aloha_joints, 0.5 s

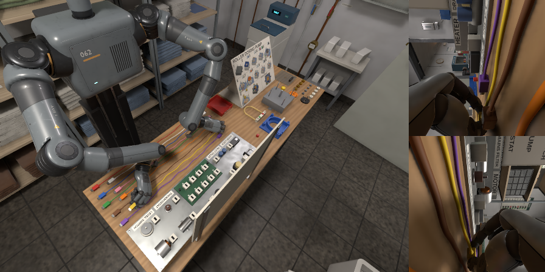R joints 62 32 -105 92 -162 112 -91, 442 -227 17, 2 -81 -59, 96 -16 24, 1, tips 15 34 123, 25 60 125, 6 44 68, -13 40 60. L joints 67 47 -118 100 -162 100 -83, 437 357 17, 1 81 -59, -96 -16 -24, 2, tips 16 -34 123, 25 -60 125, 6 -44 69, -13 -40 60. Torso joints 797. Base. Camera 791 -278 858, -36 49 -79, 75 66 8
[1.161, 0.829, -2.052, 1.739, -2.834, 1.749, -1.453, 0.02, 0.016, -0.034, 0.123, 0.025, -0.060, 0.125, 0.006, -0.044, 0.069, -0.013, -0.040, 0.060, 1.074, 0.554, -1.838, 1.610, -2.833, 1.954, -1.580, 0.01, 0.015, 0.034, 0.123, 0.025, 0.060, 0.125, 0.006, 0.044, 0.068, -0.013, 0.040, 0.060, 0.797, 0.000, 0.000, 0.000]

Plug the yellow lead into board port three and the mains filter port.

[1.338, 0.889, -2.116, 1.873, -2.706, 1.651, -1.366, 0.00, 0.020, -0.052, 0.117, 0.024, -0.041, 0.117, 0.006, -0.045, 0.064, -0.013, -0.041, 0.057, 1.209, 0.652, -1.851, 1.752, -2.699, 1.866, -1.488, 0.00, 0.020, 0.054, 0.116, 0.024, 0.040, 0.117, 0.006, 0.045, 0.063, -0.013, 0.042, 0.057, 0.798, 0.000, 0.000, 0.000]
